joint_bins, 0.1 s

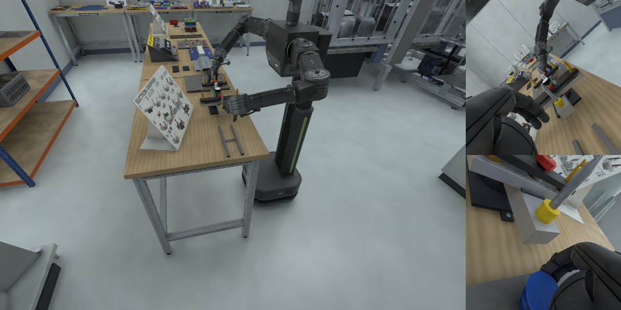R joints 89 82 -121 116 76 -24 -3, 423 -306 926, 0 0 -100, 77 64 0, 32, tips 13 16 104, 20 61 105, 5 62 105, -8 35 48, -18 35 43. L joints 83 77 -93 82 148 -80 -95, 445 354 1070, 0 -34 -94, -1 94 -34, 52, tips 13 -7 105, 20 -71 106, 6 -72 105, -9 -34 55, -18 -33 50. Torso joints 806. Base. Camera 655 1177 1595, -19 -71 -67, -97 23 2

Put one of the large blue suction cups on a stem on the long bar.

128 128 128 128 128 127 128 56 128 128 128 128 128 128 128 128 128 128 128 128 128 128 128 128 128 128 128 128 128 128 165 128 128 128 128 128 128 128 128 128 128 128 128 128 128 128 128 128 128 128
